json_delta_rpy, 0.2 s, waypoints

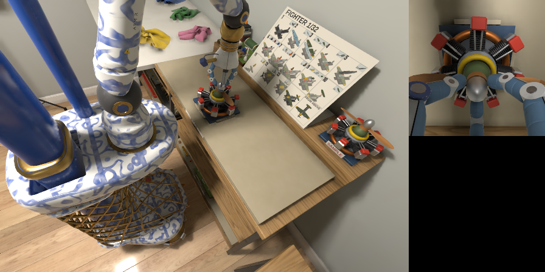R 423 40 980, 0 0 -100, 49 87 0, 31, tips 0 -24 146, 20 12 147, -21 12 147. Base. Camera 36 -443 1451, 36 49 -80, 88 -47 10

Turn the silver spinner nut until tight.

{"arm": {"position": {"x": 0.0, "y": 0.5, "z": -0.2}, "rotation": {"roll": 0.0, "pitch": 0.0, "yaw": 2.4}, "grip": 0.15, "thumb": {"thumb_x": 0.0, "thumb_y": 5.0, "thumb_z": 0.0}, "index": {"index_x": -3.8, "index_y": -3.2, "index_z": -0.6}, "middle": {"middle_x": 4.5, "middle_y": -2.4, "middle_z": 0.0}}, "base": {"forward": -0.1, "left": 0.0, "turn_left": 0.0}}
